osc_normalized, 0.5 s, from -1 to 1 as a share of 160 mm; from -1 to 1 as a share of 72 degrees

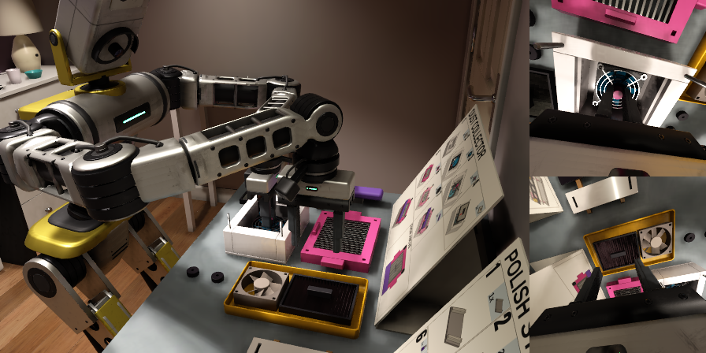R 541 -135 941, 0 0 -100, -100 -1 0, 58. L 381 52 848, 0 0 -100, 2 -100 0, 16. Base. Camera 710 -734 1351, -35 83 -43, 93 36 -6

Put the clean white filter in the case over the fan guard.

[0.000, 0.000, 0.000, 0.000, 0.000, 0.000, -0.06, -0.004, -0.004, 0.000, 0.000, 0.000, 0.000, 0.48, 0.000, 0.000, 0.000]
